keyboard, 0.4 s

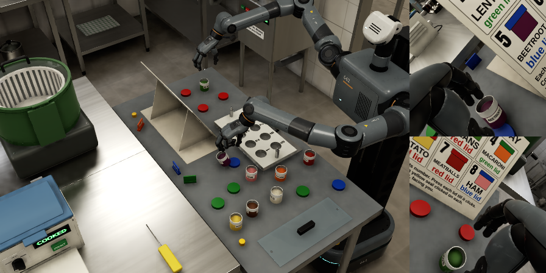R -24 1204 1785, 0 100 0, -90 0 -43, 70, tips 17 3 124, 28 90 124, 6 90 125, -13 40 67. L 64 1248 1277, 1 100 0, 97 -1 23, 46, tips 17 -15 124, 26 -78 125, 6 -79 125, -13 -40 67. Base. Camera 1349, -2 68 73, 100 3 0

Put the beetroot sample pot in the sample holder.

L> a29 f16 s8 i2 e5 l9 z19 thumb 0 3 0 index 0 -4 0 middle 0 -4 0
